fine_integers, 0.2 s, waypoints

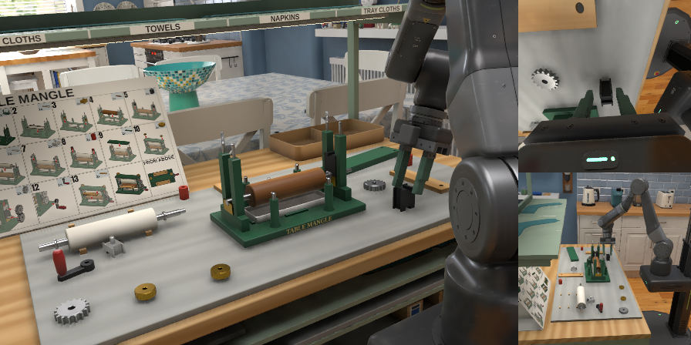R 408 -191 837, 0 32 -95, -100 -1 0, 42. Base. Camera -240 480 1184, 84 -44 -32, -49 -87 -7
40799,-19070,83742,-20520,20347,3422,4211,0,0,0

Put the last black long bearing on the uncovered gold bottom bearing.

40689,-19070,83552,-20640,20249,3453,3411,23,-69,4
